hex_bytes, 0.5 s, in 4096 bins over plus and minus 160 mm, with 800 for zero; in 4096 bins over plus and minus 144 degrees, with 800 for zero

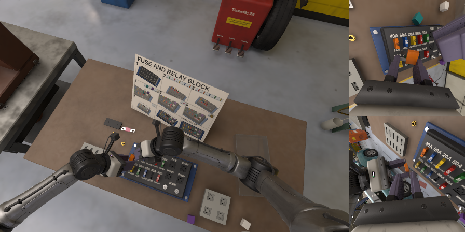R -128 642 91, -70 70 -14, 69 71 13, 19. L -188 688 67, 56 82 11, 72 -42 -56, 33. Base. Head -11 69. Camera 1660, 0 93 36, 100 0 0

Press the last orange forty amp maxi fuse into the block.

82D67F98B800800800CCD69F80268F79382A5F4FC1800800800800800
